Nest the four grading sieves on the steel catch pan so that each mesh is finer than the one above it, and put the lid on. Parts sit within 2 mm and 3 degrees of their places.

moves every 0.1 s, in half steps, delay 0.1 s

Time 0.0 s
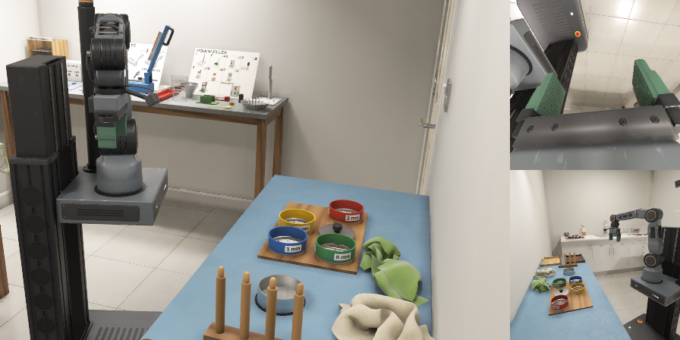C519 R421588546500600500501500400094e403533629

hold
R500496500
R500486500e500486500
R500472500e500468500
R500458500e500456500
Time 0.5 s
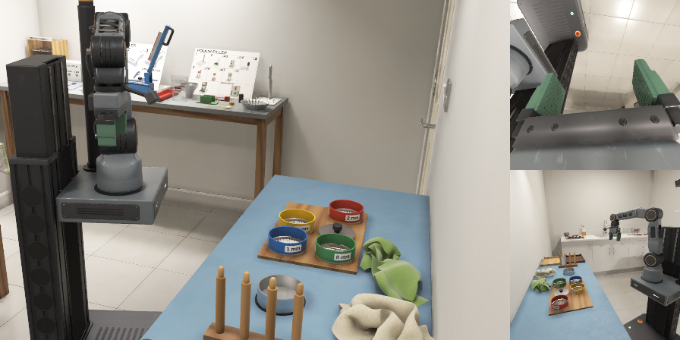C519 R421585546500600500501500400094e403530629

R500448500e500456500
R500446500e500458500
R500452500e500458500
R500458500e500458500
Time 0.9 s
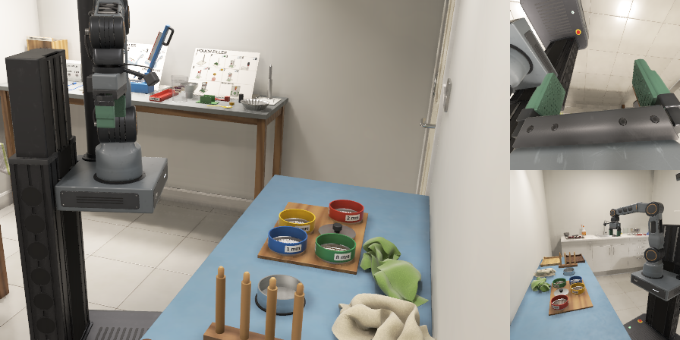C519 R421575546500600500501500400094e403523629

R500460500e500458500
R500460500e500458500
R500458500e500458500
R500458500e500458500
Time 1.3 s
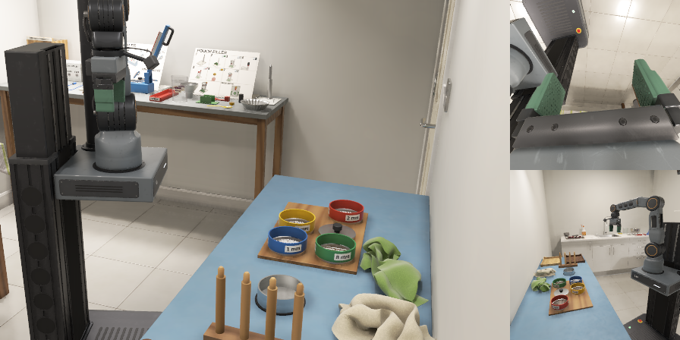C519 R421565546500600500501500400094e403512629

R502458499e500458500
R502460499e500458500
R500466500e500458500
R500478500e500464500
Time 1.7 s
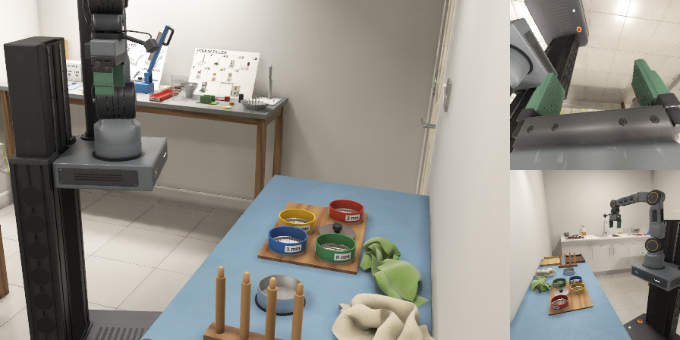C519 R421557546500600500501500400094e403505629

hold
hold
hold
hold
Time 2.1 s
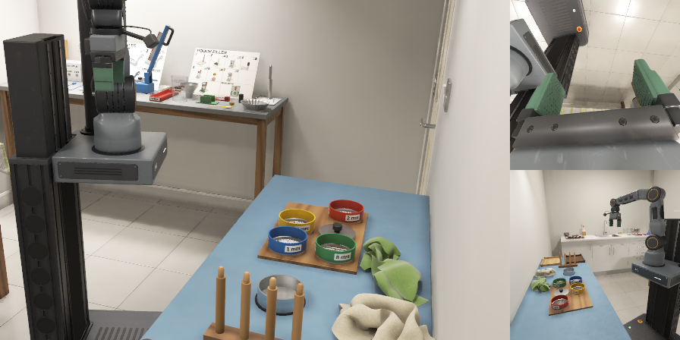C519 R421556546500600500501500400094e403501629

hold
B502500498
B511500488
B526499471
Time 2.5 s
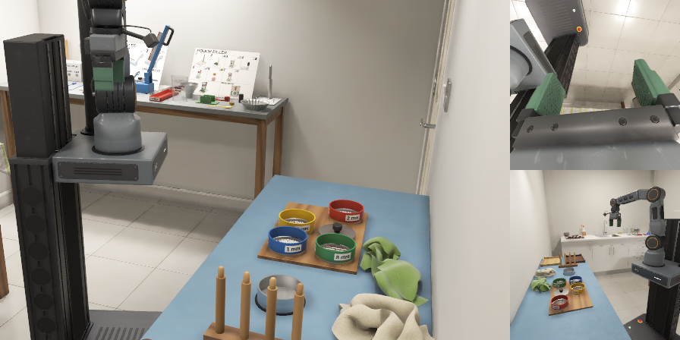C519 R421555546500600500501500400094e403501629

R504500500 B540498453
B550497442
B555497438
R499500498 B555497439
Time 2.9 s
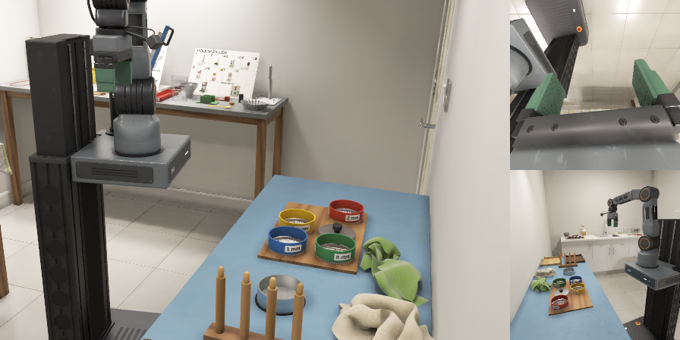C519 R426555540500600500484500401094e422501625

B549498446
B537498459
B522499476
R497498503
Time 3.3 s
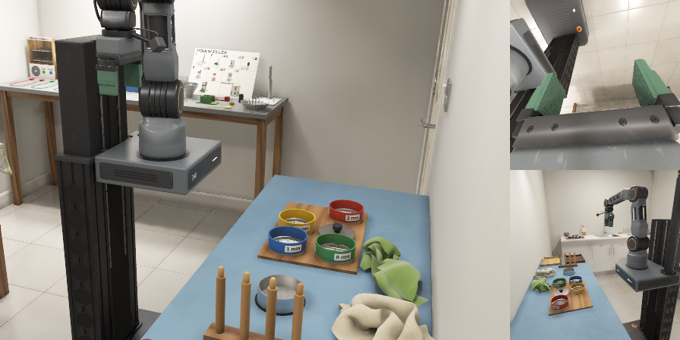C519 R430556535500600500472500404094e435501620

hold
hold
hold
hold
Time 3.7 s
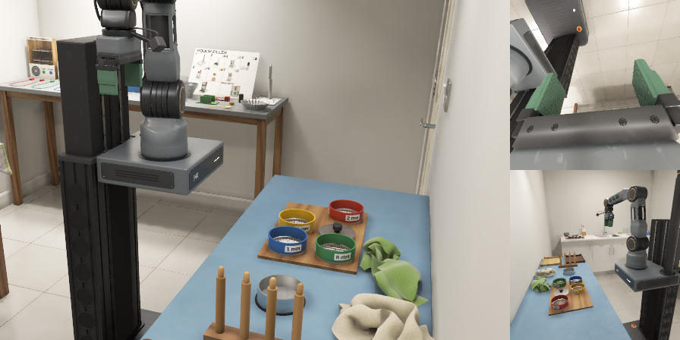C519 R431555535500600500472500404094e437501619

R500500500
hold
hold
R517516507500498500460
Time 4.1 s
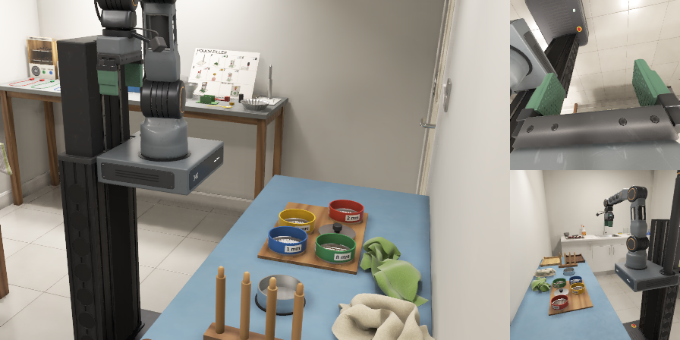C519 R431555535500600500472500404094e437501619

R534534515500494500460
R554550522500490500460
R564560524500486500500
R569566527500484500500
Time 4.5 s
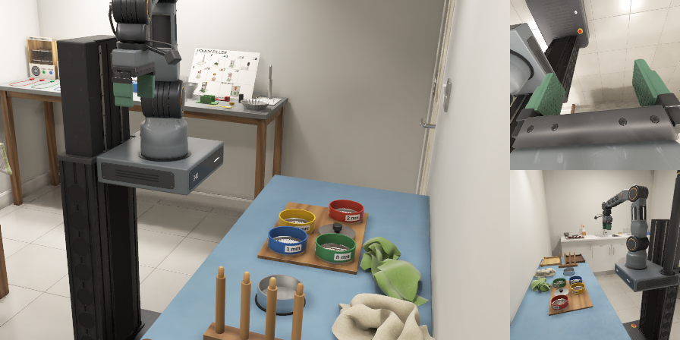C519 R441565539499600500478500402086e438501622

R572570528500482500460
R573570529499480498460
R572570528500478497460
R572570528502478499468
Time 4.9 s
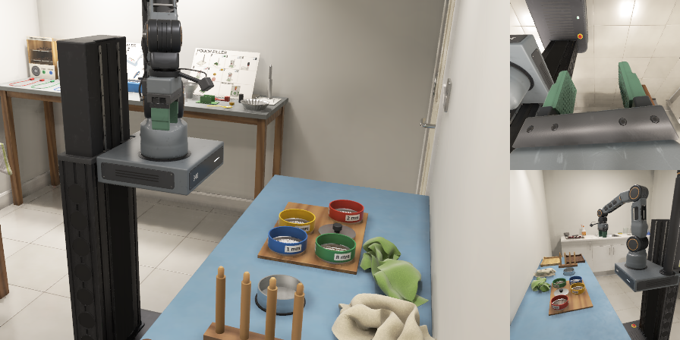C519 R456580545500600500493500400050e439501622

R572570528500476500500
R572570528500476500500
R572570528500474497500
R573570526500474497500
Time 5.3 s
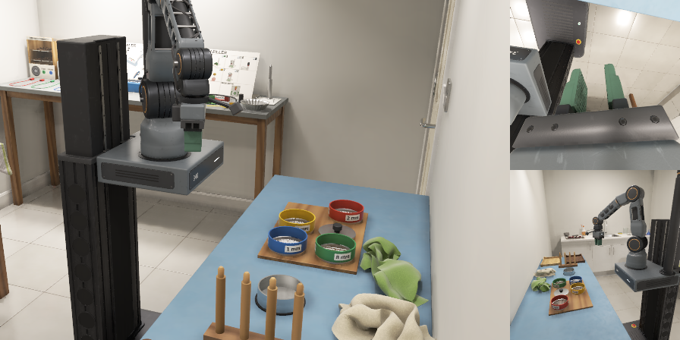C519 R469594550499600500508500400027e441501618

R572570528500474500500
R572570530500476500500
R573570529499476498500
R575570528500476497500
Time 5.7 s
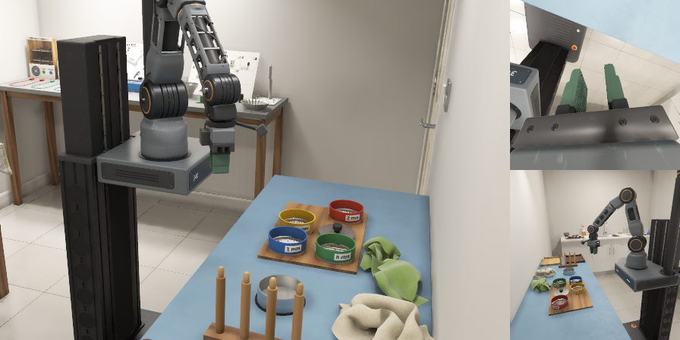C519 R485609556499600500526500403027e448503611

R573570526502478499500
R573570526500480500500
R573572526499480498500
R572572528500482497500
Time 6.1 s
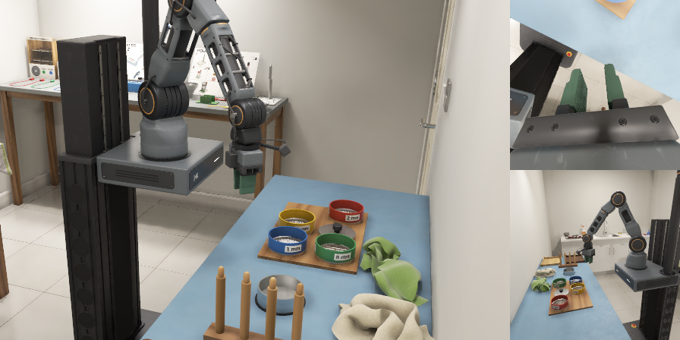C519 R502626563499600500543500410027e464510601

R569568527502486499500
R557556522500490500500
R543542516499492498500
R525524507
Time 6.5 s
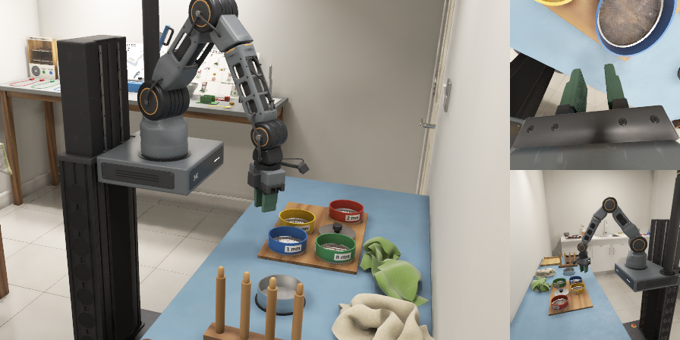C519 R513637568499600500550500413027e475516598

hold
hold
hold
hold
R514518501
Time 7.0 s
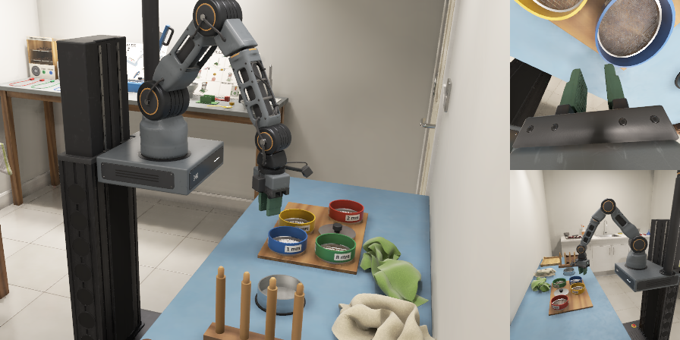C519 R515639568500600500551500414027e478519597

R527536503
R530554503
R522562504
R511556501
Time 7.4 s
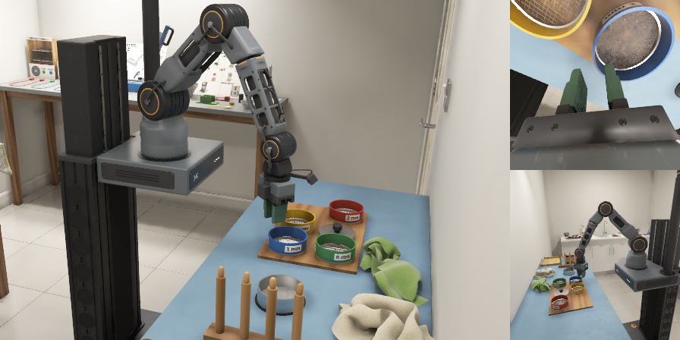C519 R520648569500600500551500414027e485526594

R504542499
R499522498
hold
hold
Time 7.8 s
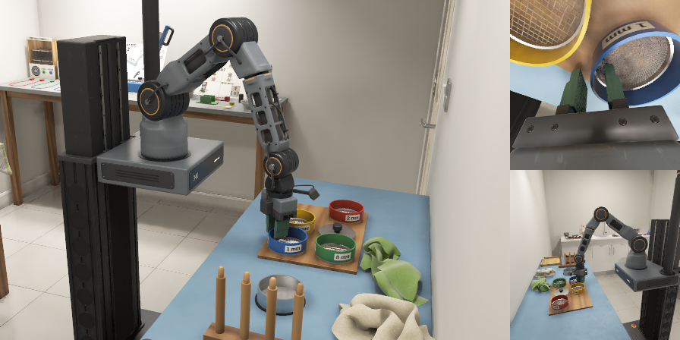C519 R521655569500600500551500414027e488531592

hold
R500500500500500500473
hold
hold
hold
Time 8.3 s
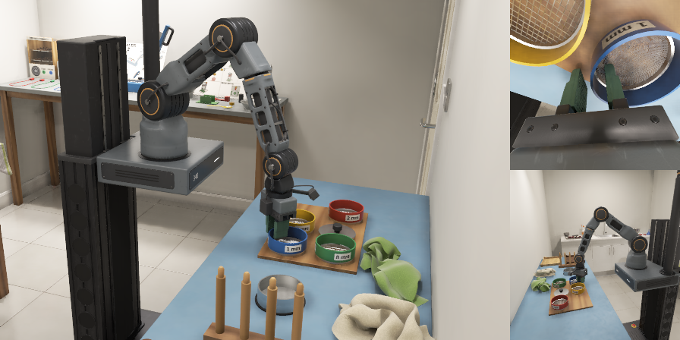C519 R521655569500600500551500414019e488530592

hold
hold
hold
hold
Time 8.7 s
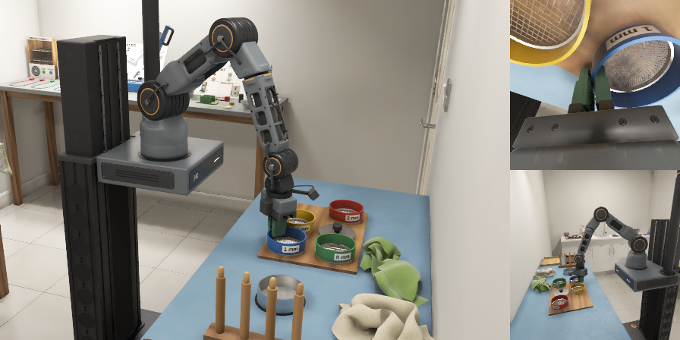C519 R521655569500600500551500414006e488530592

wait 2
R499478493
R499458480
R493450453
R490454424500498500500
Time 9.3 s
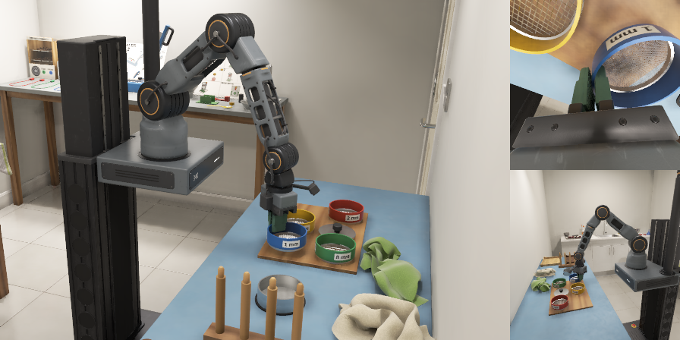C519 R520648564500600500551500414006e484527592

R487464403
R486474393500496500500
R485484388500496500500
R486488387498496501500
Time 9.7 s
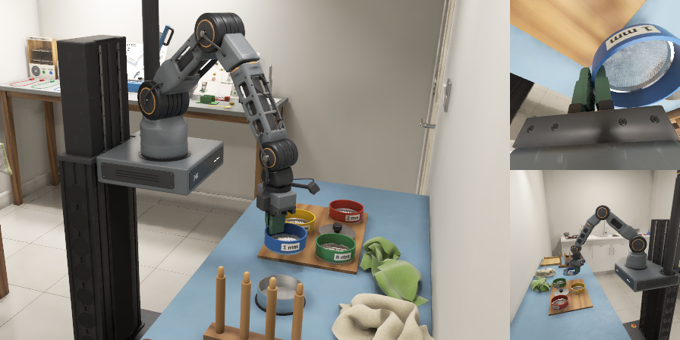C519 R517642542500600501553500415006e479529583

R486490387498496501500
R486492390500496500500
R486498398499496498500
R487506413
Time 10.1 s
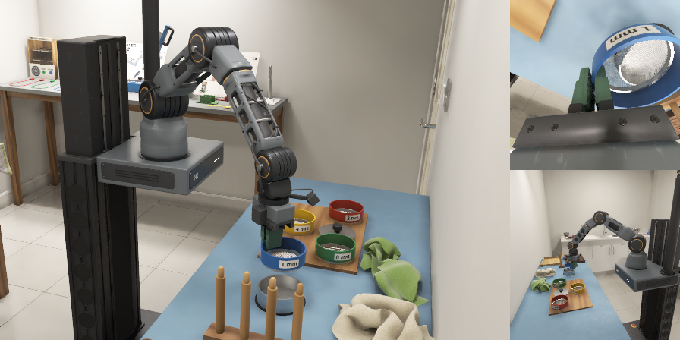C519 R514641519500600501556501417006e476538573

R493518443
R498526470
R499520490
hold
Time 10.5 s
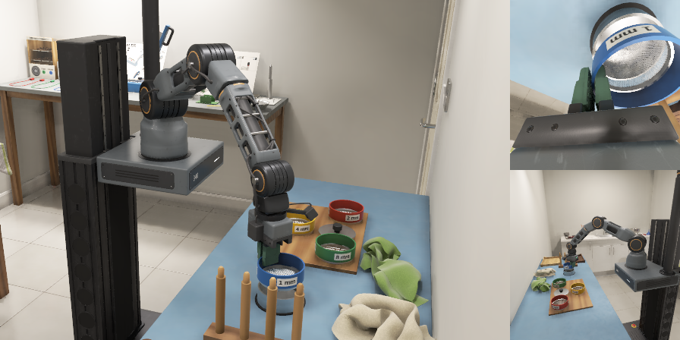C519 R513645510500600500556500417006e476545568

hold
hold
R505508503
R507516505
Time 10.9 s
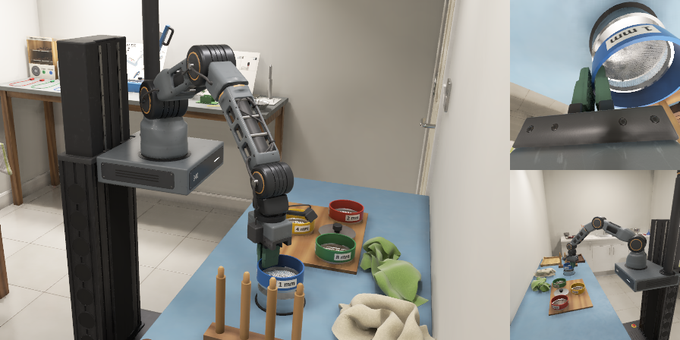C519 R513645511500600500556500417006e476545568

R504518505
R501516502
R500514500
R500512500
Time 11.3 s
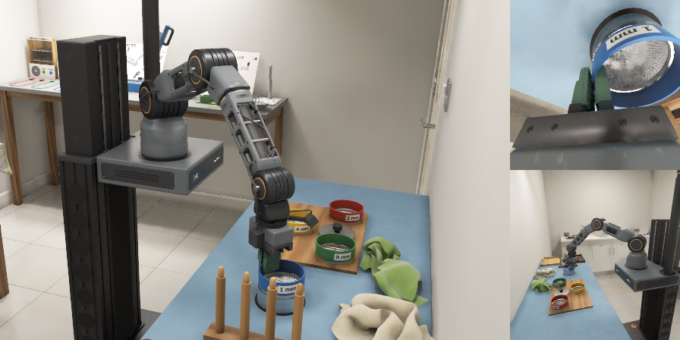C519 R514649511500600500556500417006e477547567

R500510500
R500510500
hold
hold
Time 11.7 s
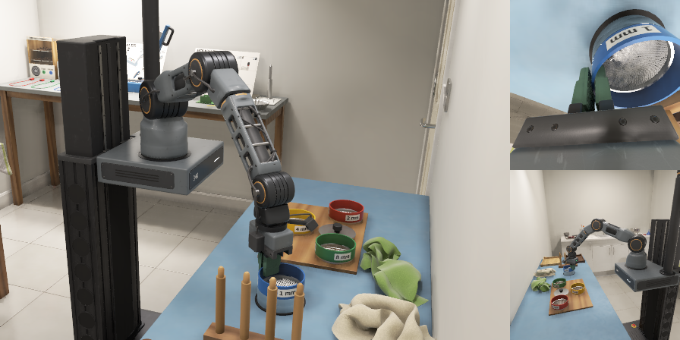C519 R514651511500600500556500417006e477549567

R500500500
hold
hold
hold
R500500500500500500521
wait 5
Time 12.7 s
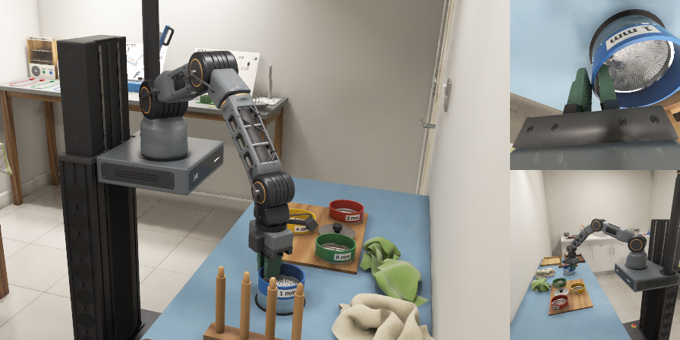C519 R514651511500600500556500417019e477549567

hold
hold
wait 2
R500488500
R502476499
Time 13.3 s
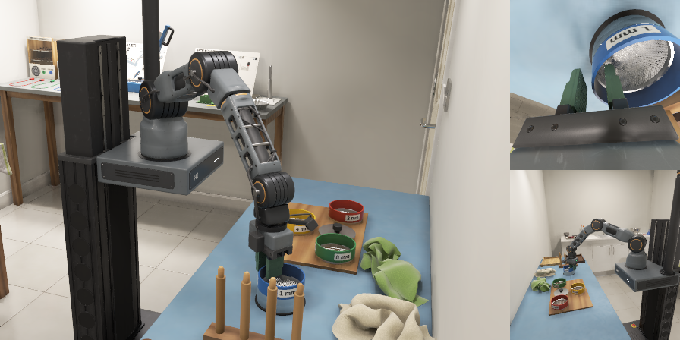C519 R514650511500600500556500417027e477548567

R503464500
R502458506
R512460529
R525468556
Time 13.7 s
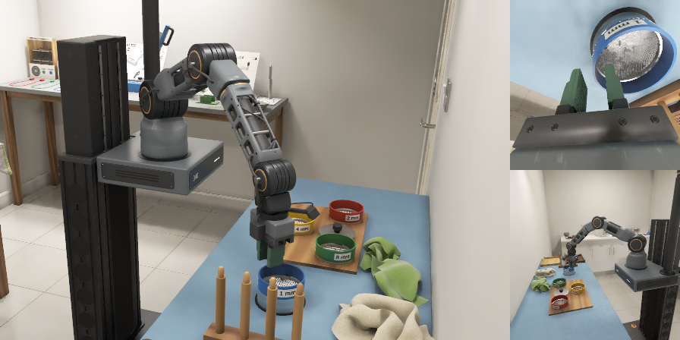C519 R515642513500600500556500417027e476542570

R537484579
R545496591
R545500597
R545500597
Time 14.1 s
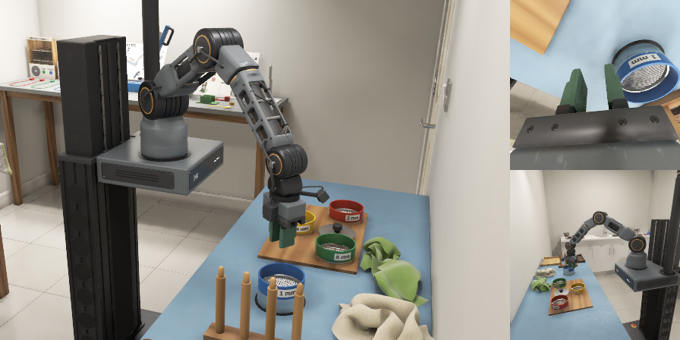C519 R523640529500600500556500417027e479536577

R544502597
R546506598500502500500
R546506598
R546504598
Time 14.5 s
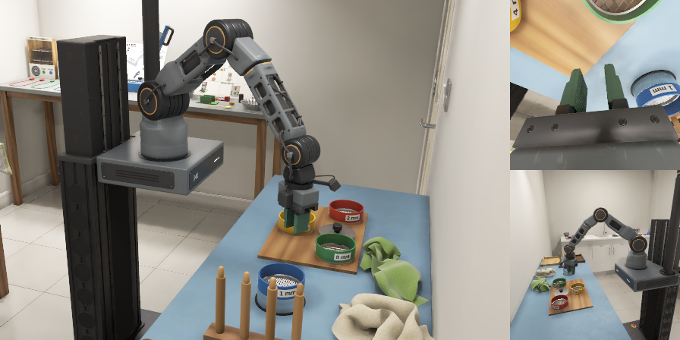C519 R532641550500600499555499417027e485531587

R546504598
R545504597
R545504597
R546504598503502500500
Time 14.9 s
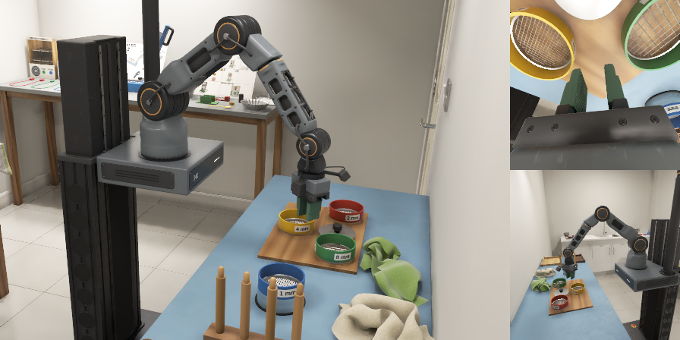C519 R542641571500600499555499417027e490529597

R544506599
R546506598
R545504597
R545504597
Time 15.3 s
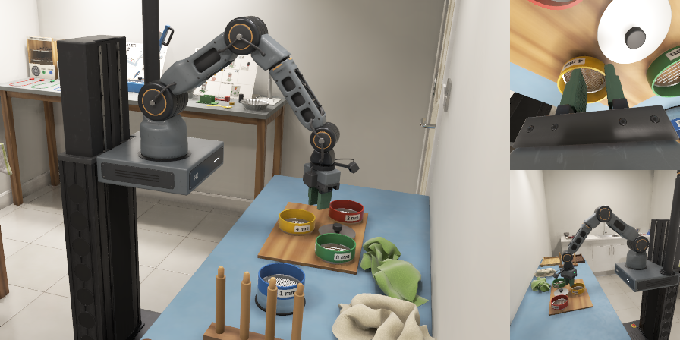C519 R553643594500600500554500416027e497531610

R543504595
R542504591
R536504578
R527504559
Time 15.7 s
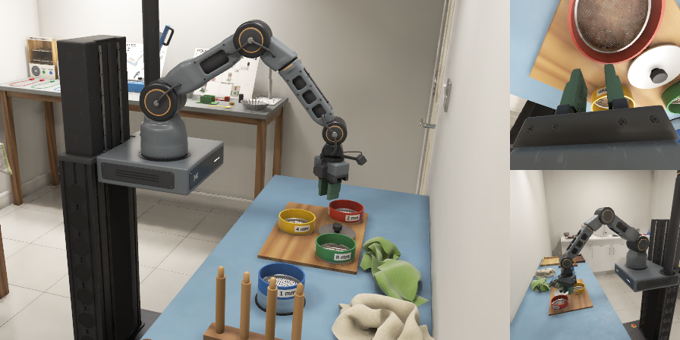C519 R562644614499600500554500416027e502534620

R515502532
hold
hold
hold
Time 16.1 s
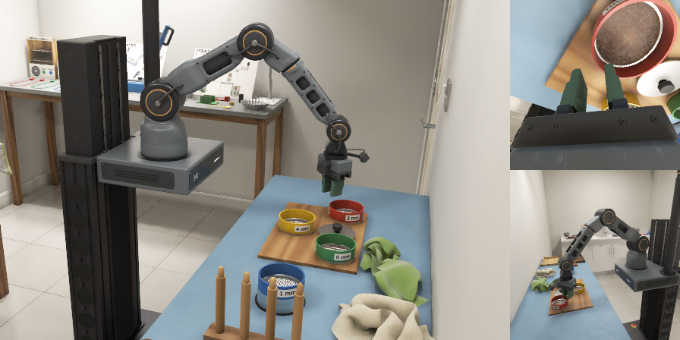C519 R563644618500600500554500416027e503535622

R511510504
R521524508
R521538508
R511546506
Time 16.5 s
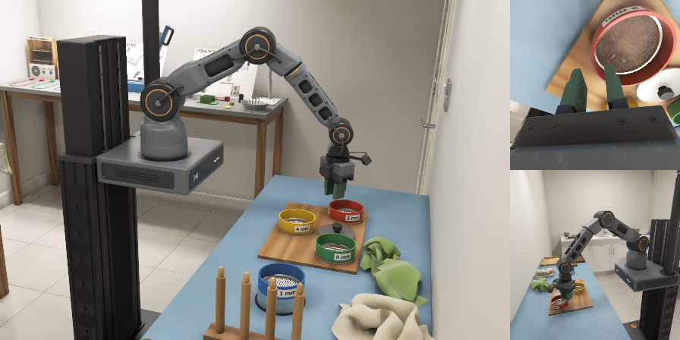C519 R567648619499600500554501416027e505540623

R504540502
R503530500499502498500
R500516500
hold
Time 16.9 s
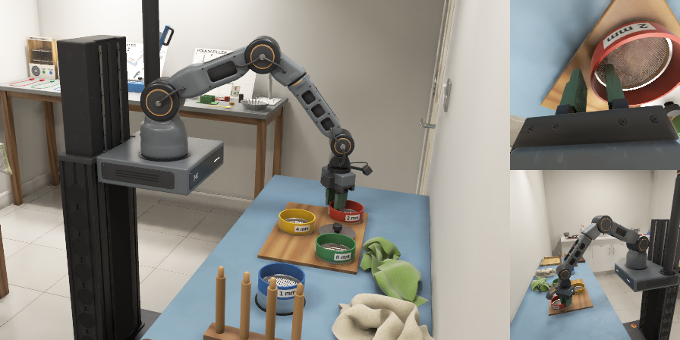C519 R567655619500600500554500416027e508544623

hold
hold
R500500500500500500473
hold
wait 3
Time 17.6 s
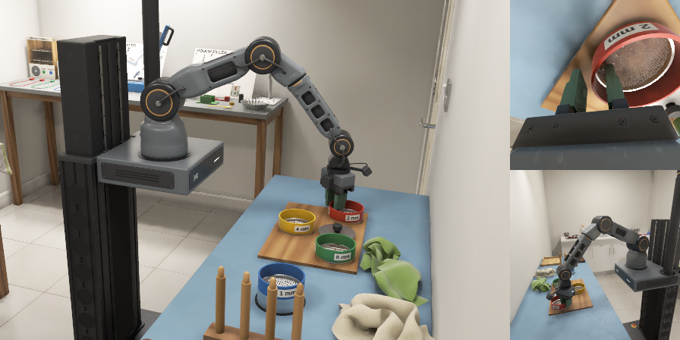C519 R567655619500600500554500416019e508545623

hold
hold
hold
hold
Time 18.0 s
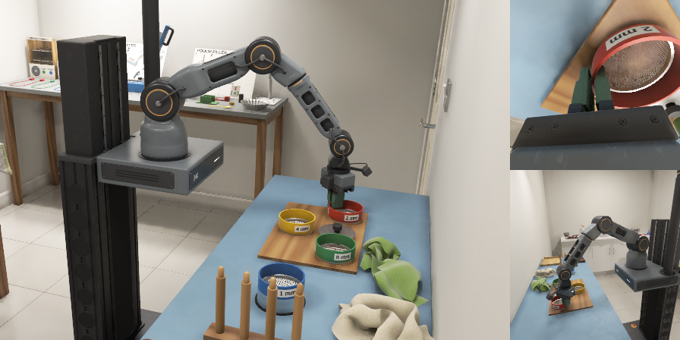C519 R567655619500600500554500416006e508545623

hold
R499480496
R495460488
R486444469
R474442449
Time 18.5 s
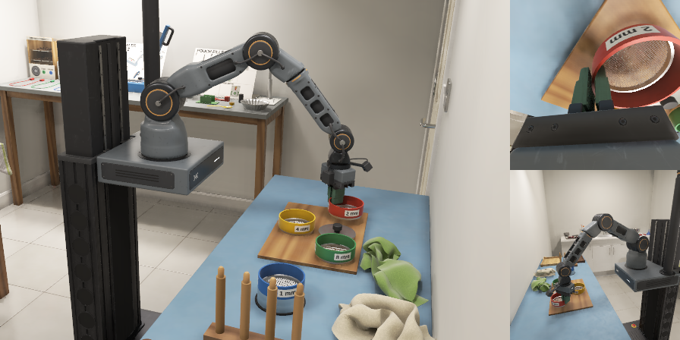C519 R566648616500600500554500416006e505539622

R462452427
R456466413
R454478405
R453486403500498500500
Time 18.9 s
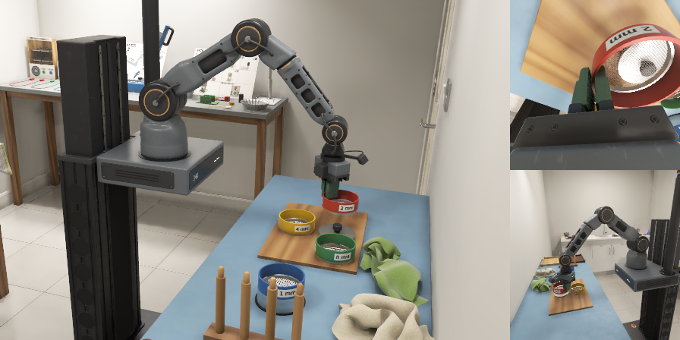C519 R557640599500600500554500416006e498531613

R453490403
R453490403
R453492403
R453492403498500501500
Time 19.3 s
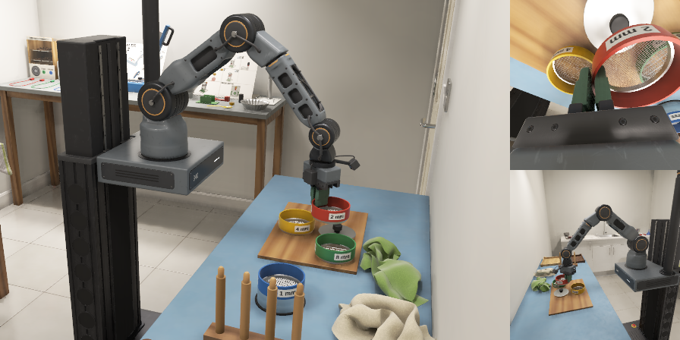C519 R547638578500600501554500416006e492528603

R453492403498498501500
R454492405
R454492405
R453492403
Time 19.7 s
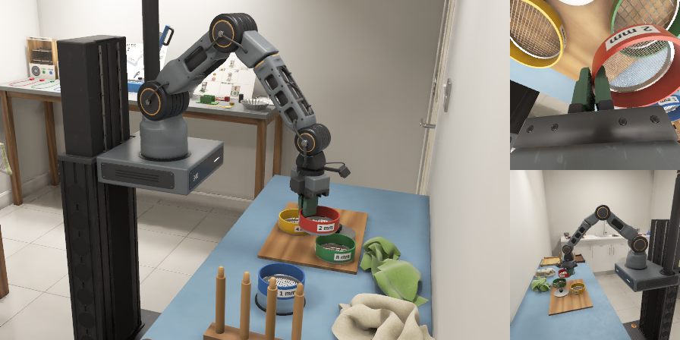C519 R537636558500600500555500417006e486528593

R453492403
R452492406
R452490406
R451490405500498500500
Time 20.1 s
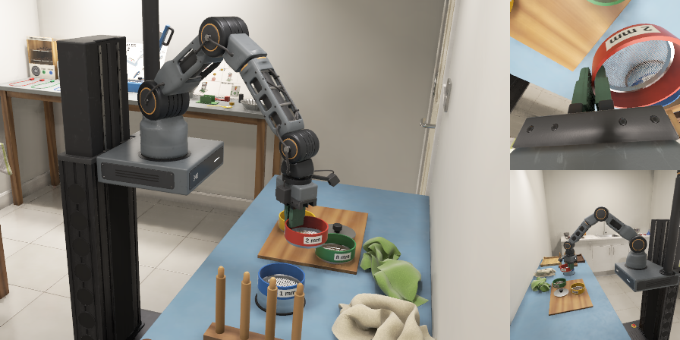C519 R528635540500600500555500417006e482530586

R453490403
R452494406
R458502415
R465510430
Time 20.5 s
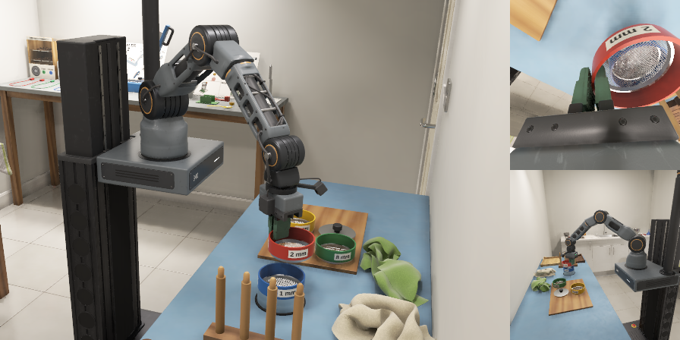C519 R517634518500600501556501417006e476536574

R478520453
R490526477
R499518493
R500506497
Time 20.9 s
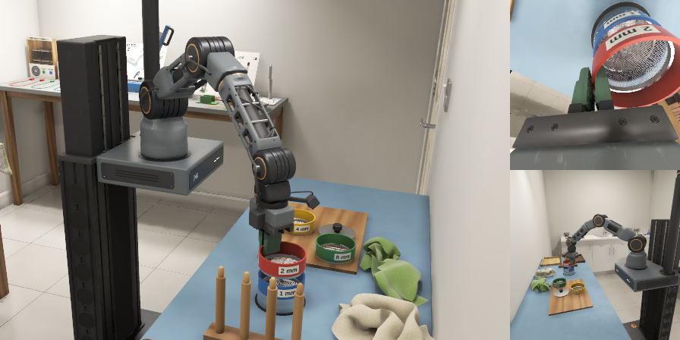C519 R514638511500600501556501417006e475541570

R500500500
hold
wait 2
R501504502
R501510502
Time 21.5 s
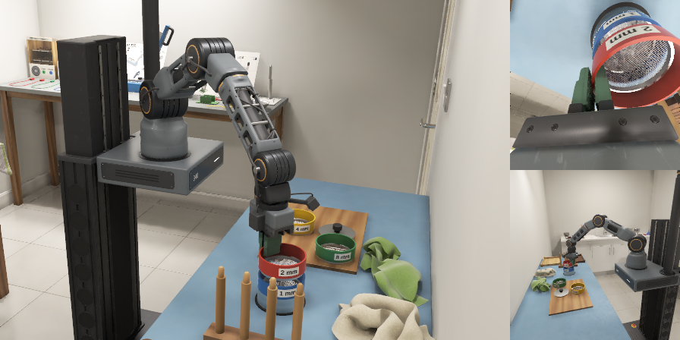C519 R514638511500600500556500417006e475541570

R501514502
R500514500
R502514499
R502512499
